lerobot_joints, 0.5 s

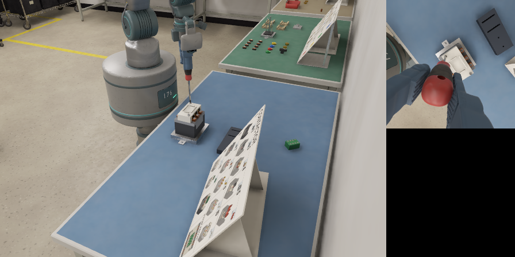R joints 24 1 131 3 46 107, 364 -137 278, 4 3 -100, 73 -69 1, 31. Torso joints 270. Base. Camera 954 -1009 732, -45 69 -57, 84 54 -2
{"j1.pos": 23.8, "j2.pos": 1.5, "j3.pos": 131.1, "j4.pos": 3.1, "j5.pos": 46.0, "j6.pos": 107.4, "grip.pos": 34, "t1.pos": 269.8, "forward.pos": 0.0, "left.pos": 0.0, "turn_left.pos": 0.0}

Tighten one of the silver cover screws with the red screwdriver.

{"j1.pos": 23.4, "j2.pos": 2.3, "j3.pos": 130.1, "j4.pos": 3.3, "j5.pos": 46.8, "j6.pos": 94.5, "grip.pos": 0, "t1.pos": 269.8, "forward.pos": 0.1, "left.pos": 0.2, "turn_left.pos": 0.0}
